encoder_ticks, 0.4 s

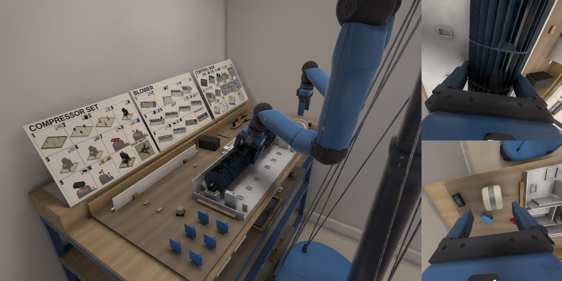R joints 41 -2 112 0 -111 -41, 337 -436 149, 0 0 -100, 0 100 0, 86. L joints -30 -4 101 -9 -81 -60, 436 47 82, 31 0 -95, 95 0 31, 91. Torso joints 814. Base. Camera -1 940 666, 50 -73 -46, -83 -56 -2
2512,2030,3326,2051,789,1586,86,1703,2004,3194,1945,1125,1370,91,814,0,0,2048

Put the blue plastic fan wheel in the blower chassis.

2513,2030,3326,2051,789,1586,86,1702,2004,3184,1944,1136,1372,82,814,0,0,2048
